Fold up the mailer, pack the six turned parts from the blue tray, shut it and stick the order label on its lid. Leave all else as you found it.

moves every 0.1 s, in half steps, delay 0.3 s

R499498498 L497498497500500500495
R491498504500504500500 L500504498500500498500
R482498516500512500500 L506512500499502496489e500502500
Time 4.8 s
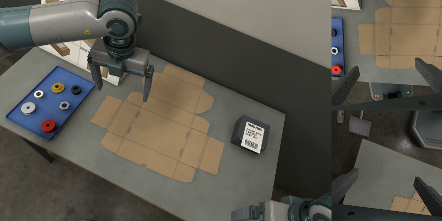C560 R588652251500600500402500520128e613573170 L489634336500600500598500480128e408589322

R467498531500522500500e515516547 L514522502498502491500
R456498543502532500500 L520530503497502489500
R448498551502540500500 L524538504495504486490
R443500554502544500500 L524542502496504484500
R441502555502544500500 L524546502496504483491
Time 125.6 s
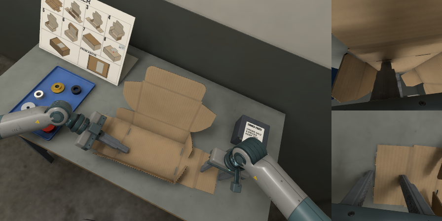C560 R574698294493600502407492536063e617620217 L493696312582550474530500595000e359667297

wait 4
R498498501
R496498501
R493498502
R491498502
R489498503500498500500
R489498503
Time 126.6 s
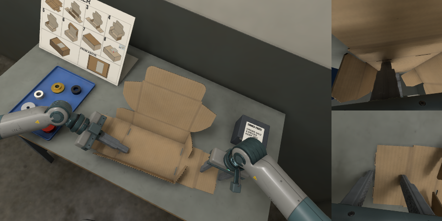C560 R574698294493600502407492536063e617620218 L493696312582550474530500595000e359667297

hold
hold
hold
R495498503495500503500
R493498502490500508500
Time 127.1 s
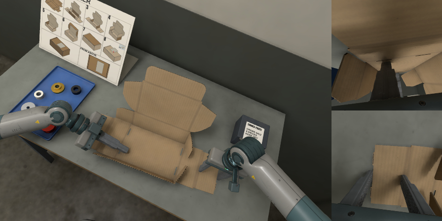C560 R573698294493600502407493535064e616620218 L493696312582550474530500595000e359667297

R493496502485500509500
R493494504483498510500
R493494502481498510500
R495492503481498512500
hold
hold
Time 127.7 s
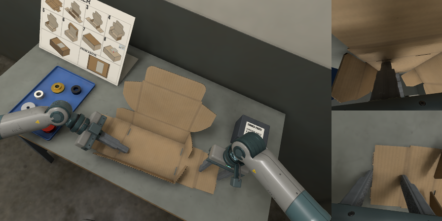C560 R573697294489599494407492535065e615621223 L493696312582550474530500595000e359667297

hold
hold
hold
R493498502495500505500
R493496502488500507500
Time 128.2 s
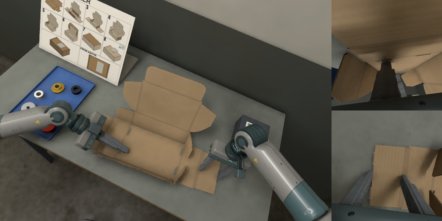C560 R573697294486598487407491535064e614621226 L493696312582550474530500595000e359667297

R495496503483498510500
R495494505482498512500
R495494505482496512500
R495494505482498512500
hold
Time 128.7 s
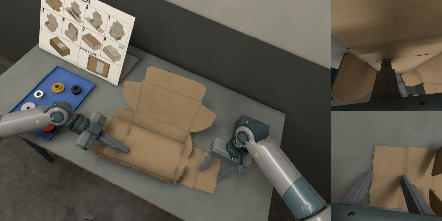C560 R573696295482596479407490536064e613622229 L493696312582550474530500595000e359667297

R493496502
hold
hold
hold
R500500500505500497504
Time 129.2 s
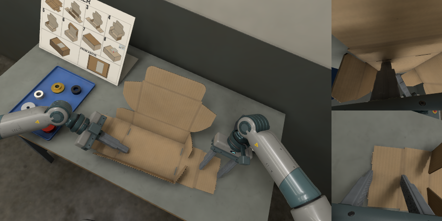C560 R572695295477593472407488536063e611623233 L493696312582550474530500595000e359667297

R502502499512500493510
R503502497520500486500
R503502495527500482507
R501502496532502479500
R496504499535502482503
R494506500533502484500
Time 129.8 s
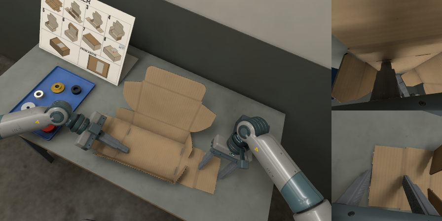C560 R573696295483597480407491535080e613622229 L493696312582550474530500595000e359667297

R491506502526502488500
R491504502517500492500
hold
R496500501504500499500
hold
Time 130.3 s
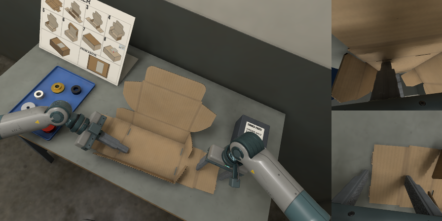C560 R572697295493600500406494534083e616621220 L493696312582550474530500595000e359667297

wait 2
R500500500
R500502500
R500504500
R500504500
R500504500
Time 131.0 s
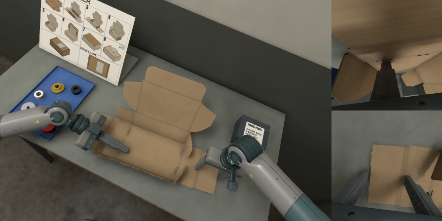C560 R572697295494600502406493534083e616621219 L493696312582550474530500595000e359667297

R500506502
R500506502
R500506502
R498500500
hold
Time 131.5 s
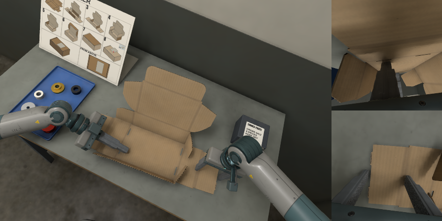C560 R572698295494600502406493534083e616621220 L493696312582550474530500595000e359667297

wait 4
R496500501
R493500502
R493500504
R492500506
R492500506500502500500
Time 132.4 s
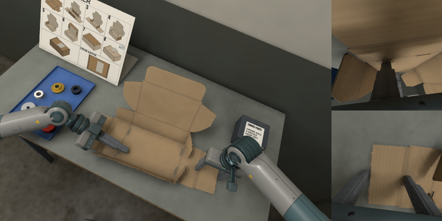C560 R571698295494600502406494534084e616621220 L493696312582550474530500595000e359667297

R490500506
hold
hold
hold
hold
